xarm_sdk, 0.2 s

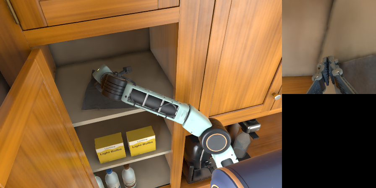R 595 420 1585, 93 12 -36, -25 -51 -82, 2. Camera -175 399 2070, 76 -14 -64, -24 -97 -7
arm.set_servo_cartesian([595.5, 419.7, 1585.4, -113.5, -25.9, -71.6])
arm.set_gripper_position(10)

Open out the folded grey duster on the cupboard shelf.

arm.set_servo_cartesian([595.5, 419.7, 1589.4, -113.5, -25.9, -71.6])
arm.set_gripper_position(134)
